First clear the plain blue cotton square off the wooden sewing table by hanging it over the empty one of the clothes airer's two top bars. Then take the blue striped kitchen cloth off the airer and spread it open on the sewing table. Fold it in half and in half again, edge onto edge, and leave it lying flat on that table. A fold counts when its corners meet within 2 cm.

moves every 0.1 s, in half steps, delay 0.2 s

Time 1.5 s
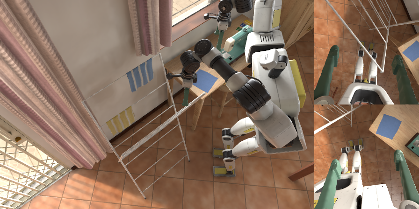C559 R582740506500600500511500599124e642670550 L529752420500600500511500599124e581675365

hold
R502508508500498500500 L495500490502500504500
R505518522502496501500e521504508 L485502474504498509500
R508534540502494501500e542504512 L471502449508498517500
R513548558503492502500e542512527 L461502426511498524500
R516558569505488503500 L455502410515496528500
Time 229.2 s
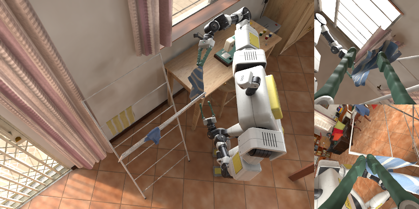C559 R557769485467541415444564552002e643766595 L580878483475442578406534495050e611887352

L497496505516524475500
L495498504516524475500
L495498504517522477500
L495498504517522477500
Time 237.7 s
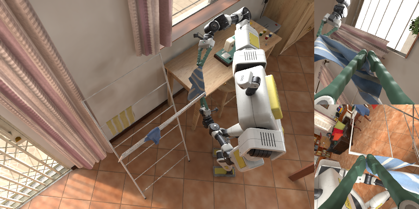C559 R557769485467541415444564552002e643766595 L573864496475426562473567569002e618886375

hold
hold
hold
hold
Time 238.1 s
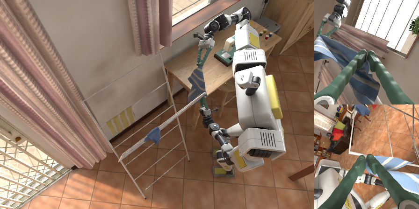C559 R557769485467541415444564552002e643766595 L573864496475426562473567569002e618886375

hold
Re508490498
Re515482495
Re516478493
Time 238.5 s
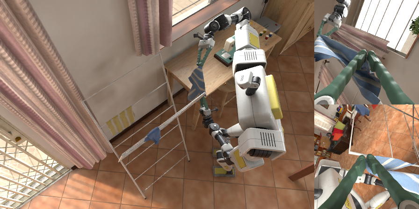C559 R557769485467541415444564552002e644765595 L573864496475426562473567569002e618886375

Re517476492
Re518474490
Re518474490
Re519470488
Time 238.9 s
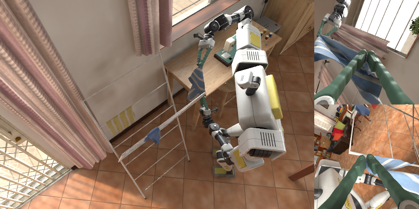C559 R557769485467541415444564552002e647760593 L573864496475426562473567569002e618886375

Re520466487
Re521464482
Re520462479
Re521458478
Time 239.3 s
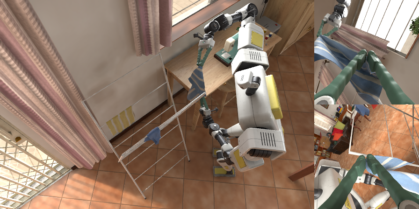C559 R557769485467541415444564552002e651754591 L573864496475426562473567569002e618886375

Re519456477
Re514468481
hold
hold
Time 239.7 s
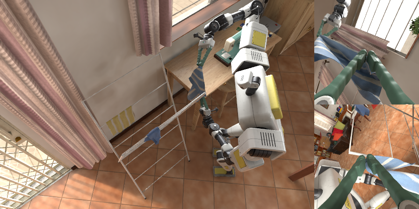C559 R557769485467541415444564552002e656744585 L573864496475426562473567569002e618886375

hold
hold
hold
hold
